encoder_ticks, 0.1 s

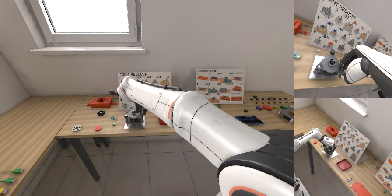R joints -29 -5 111 -54 65 52, 553 166 114, 1 1 -100, 91 -42 1, 14, tips 20 50 175, 34 83 178, 8 87 178, -14 60 79, -31 60 73. Torso joints 280. Base. Camera 30 153 586, 83 -4 -56, -5 -100 0
1718,1986,3311,1438,2787,2643,14,20,50,175,34,83,178,8,87,178,-14,60,79,-31,60,73,280,0,0,2048

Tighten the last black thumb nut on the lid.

1718,1987,3312,1439,2791,2642,14,20,49,175,35,84,178,8,88,178,-14,59,79,-31,60,73,280,0,0,2048
